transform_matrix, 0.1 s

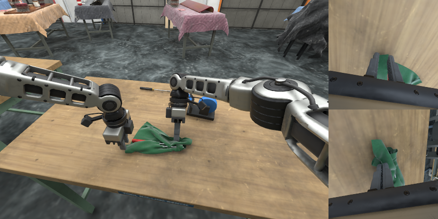R 446 -29 874, -53 2 -85, -85 4 53, 2. L 405 164 880, -1 0 -100, 100 -4 -1, 20. Base. Camera 123 4 1317, 73 3 -68, 5 -100 0
right matrix: -0.045 -0.850 -0.525 0.446 -0.999 0.039 0.022 -0.029 0.002 0.526 -0.851 0.874; gripper: 0.002
left matrix: 0.040 0.999 -0.007 0.405 0.999 -0.040 -0.001 0.164 -0.001 -0.007 -1.000 0.880; gripper: 0.020
base: 0.000 0.000 0.000

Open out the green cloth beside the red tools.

right matrix: -0.045 -0.849 -0.526 0.446 -0.999 0.039 0.022 -0.029 0.002 0.526 -0.850 0.874; gripper: 0.000
left matrix: 0.042 0.999 -0.006 0.405 0.999 -0.042 0.000 0.163 0.000 -0.006 -1.000 0.871
